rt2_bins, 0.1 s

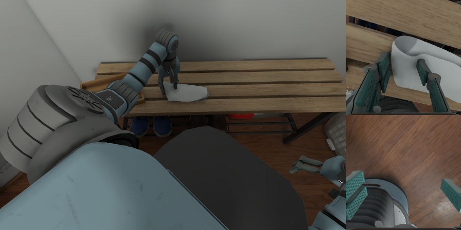R 455 -212 490, 0 0 -100, 0 -100 0, 120. L 418 401 486, 0 0 -100, 88 -48 0, 47. Camera 82 48 1078, 36 35 -86, 69 -72 -1

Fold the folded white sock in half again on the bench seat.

0 128 128 128 128 128 128 0 128 128 128 128 128 128 155
